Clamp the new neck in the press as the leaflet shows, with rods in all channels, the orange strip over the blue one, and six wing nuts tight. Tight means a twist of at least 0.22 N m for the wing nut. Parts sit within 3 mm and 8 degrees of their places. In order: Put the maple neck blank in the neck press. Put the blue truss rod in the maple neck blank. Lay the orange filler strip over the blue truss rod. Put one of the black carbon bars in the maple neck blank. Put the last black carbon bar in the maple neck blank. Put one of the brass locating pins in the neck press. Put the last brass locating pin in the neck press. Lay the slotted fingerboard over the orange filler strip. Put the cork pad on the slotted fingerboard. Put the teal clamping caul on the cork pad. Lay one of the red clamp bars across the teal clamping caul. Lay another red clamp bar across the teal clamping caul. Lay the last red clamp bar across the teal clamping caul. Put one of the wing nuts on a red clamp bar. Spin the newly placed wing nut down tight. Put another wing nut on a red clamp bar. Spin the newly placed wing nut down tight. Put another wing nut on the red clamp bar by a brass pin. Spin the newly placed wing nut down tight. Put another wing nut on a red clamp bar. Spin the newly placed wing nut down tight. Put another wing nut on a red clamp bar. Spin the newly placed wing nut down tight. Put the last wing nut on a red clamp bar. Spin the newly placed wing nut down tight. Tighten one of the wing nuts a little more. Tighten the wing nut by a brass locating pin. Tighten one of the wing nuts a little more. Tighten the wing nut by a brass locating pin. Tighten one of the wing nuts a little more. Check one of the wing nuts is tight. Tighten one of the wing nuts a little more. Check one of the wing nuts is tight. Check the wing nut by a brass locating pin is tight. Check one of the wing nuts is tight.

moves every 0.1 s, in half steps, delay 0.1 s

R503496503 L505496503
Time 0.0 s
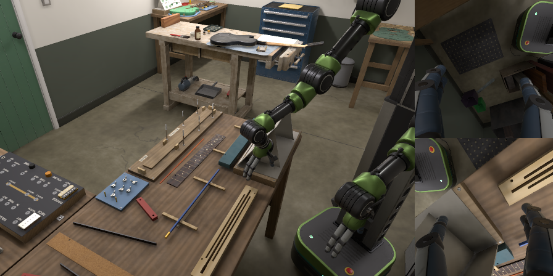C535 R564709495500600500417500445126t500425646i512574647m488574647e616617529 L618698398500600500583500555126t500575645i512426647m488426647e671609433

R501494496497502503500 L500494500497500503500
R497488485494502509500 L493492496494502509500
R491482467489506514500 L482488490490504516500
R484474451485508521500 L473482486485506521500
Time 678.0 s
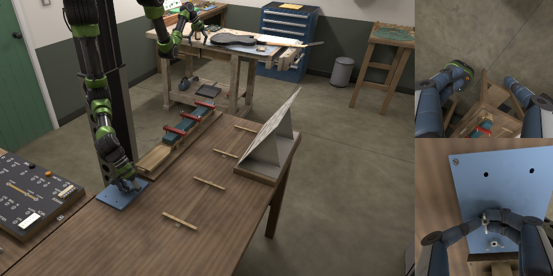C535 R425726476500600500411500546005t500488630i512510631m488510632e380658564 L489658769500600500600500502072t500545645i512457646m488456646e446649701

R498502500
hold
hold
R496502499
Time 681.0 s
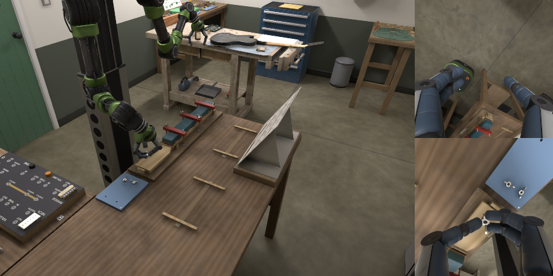C535 R443700505499600499404499471004t500489629i512510630m488510631e377658569 L489658769500600500600500502072t500545645i512457646m488456646e446649701

R542484567502452498500
R545488566502452500500
R545488564502452500500
R547488562502452500500
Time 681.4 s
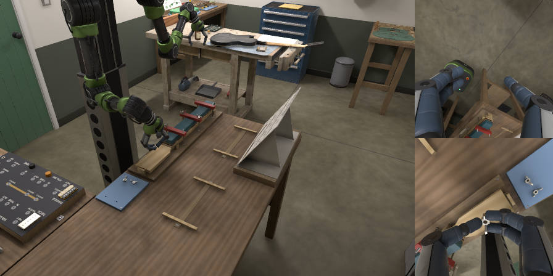C535 R451697517500600499416499446004t500489629i512510630m488510631e377658568 L489658769500600500600500502072t500545645i512457646m488456646e446649701

R547490562502452498500
R549490564500452498500
R548494568500452498500
R547494572500452498500
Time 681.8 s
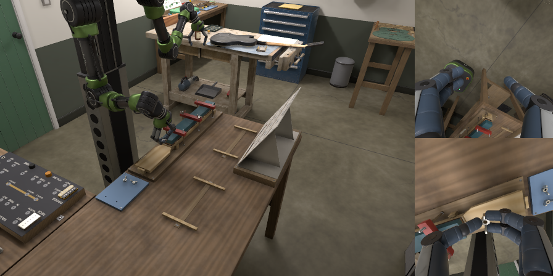C535 R459695527500600499434499425004t500489629i512510630m488510631e380658565 L489658769500600500600500502072t500545645i512457646m488456646e446649701

R546498578502452500500
R544504584502454500500
R544508588502454500500
R537514589502454498500
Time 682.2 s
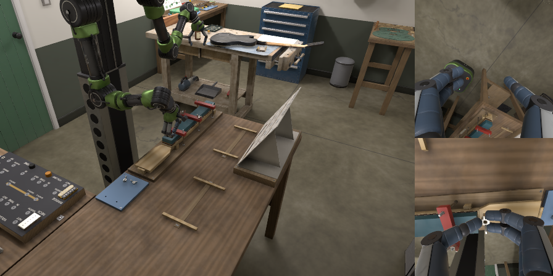C535 R467695541499600499457499409004t500489629i512510630m488510631e385658563 L489658769500600500600500502072t500545645i512457646m488456646e446649701

R534514586502458498500
R528514574502464498500
R521512560502472500500
R512508538t500503499m500496498
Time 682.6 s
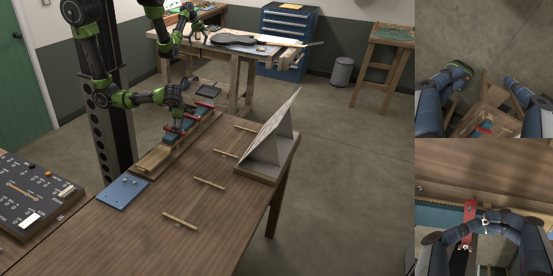C535 R473698555500600500480500402004t500489629i512510630m488510631e389657563 L489658769500600500600500502072t500545645i512457646m488456646e446649701

hold
R499500506500498498500
hold
hold
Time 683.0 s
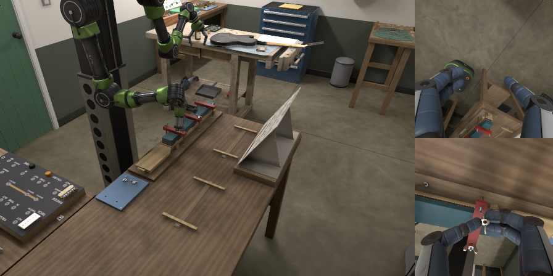C535 R475699558500600500485500401004t500488629i512510630m488510631e390657563 L489658769500600500600500502072t500545645i512457646m488456646e446649701

hold
R502500500502500498500
R507502504506500499500
R511504505511500498500
R511504505513500499500
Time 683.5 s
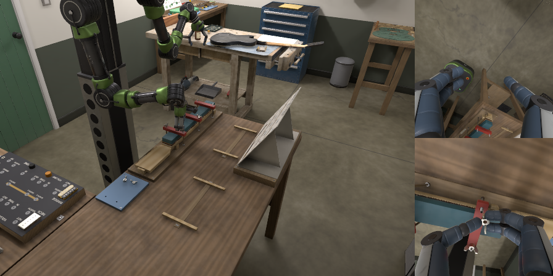C535 R475699559500600501485501401004t500488629i512510630m488510631e390657563 L489658769500600500600500502072t500545645i512457646m488456646e446649701

R507504504513500499500
R503504503511500498500
R502504502509500498500
R498502500506500499500
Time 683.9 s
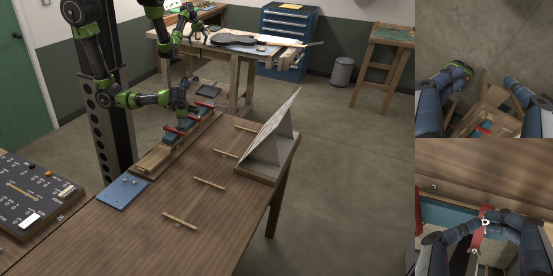C535 R477700560501600508485508401004t500488629i512510630m488510631e392657562 L489658769500600500600500502072t500545645i512457646m488456646e446649701

R498500500
hold
hold
hold
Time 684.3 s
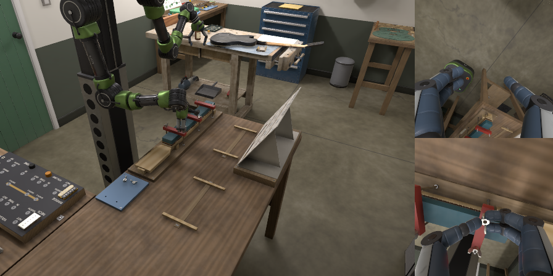C535 R477700560501599511485511402004t500488629i512510630m488510631e392657562 L489658769500600500600500502072t500545645i512457646m488456646e446649701

R496500499
R496502499
R496504499
R496504499
R496504499
R496504499
